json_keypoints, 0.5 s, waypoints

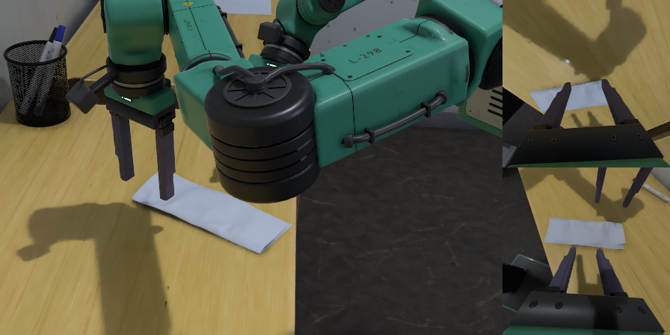R 396 215 57, -20 68 -71, 96 28 0, 40. L 407 368 64, 2 -5 -100, 98 20 1, 60. Camera -271 811 572, 63 -58 -52, -66 -75 3
{"right": {"points": [420.0, 133.8, 141.7, 367.4, 206.6, 56.5, 424.9, 223.5, 56.6]}, "left": {"points": [404.7, 374.1, 183.8, 446.2, 376.2, 64.4, 368.0, 360.3, 63.6]}}

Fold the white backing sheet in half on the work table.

{"right": {"points": [420.2, 133.2, 141.7, 367.7, 206.0, 56.5, 425.3, 222.8, 56.6]}, "left": {"points": [345.4, 410.4, 208.5, 398.0, 400.4, 90.1, 299.9, 380.8, 90.4]}}
